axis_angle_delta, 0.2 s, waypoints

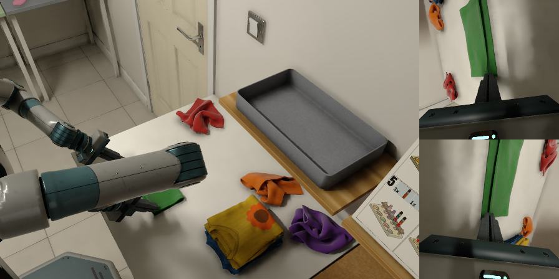R 458 -89 30, 65 2 -76, 76 0 65, 3. L 457 155 30, 63 -21 -75, -77 0 -64, 2. Base. Camera 241 -784 1115, 37 58 -73, 84 -54 0

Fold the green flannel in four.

right position: -0.2 0.2 0.5; rotation: -0.51 0.84 -0.19 2.7; gripper: 1.4
left position: -0.2 0.1 0.3; rotation: 0.20 0.96 0.19 2.3; gripper: 1.4
